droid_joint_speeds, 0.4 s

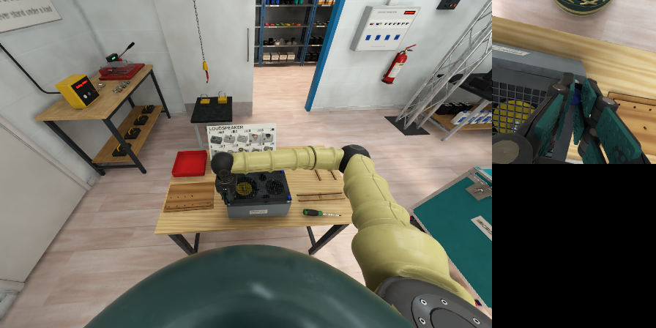R joints 71 29 93 124 -107 -95 -79, 517 37 184, 0 -1 -100, 11 99 -1, 11. Torso joints 815. Base. Head -5 48. Camera 129 -7 842, 67 -6 -74, -9 -100 0

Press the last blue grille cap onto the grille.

[-0.01, 0.00, -0.03, -0.01, -0.03, 0.03, -0.01, 1.00, 0.000, 0.000, 0.000, 0.000, 0.00, 0.00]
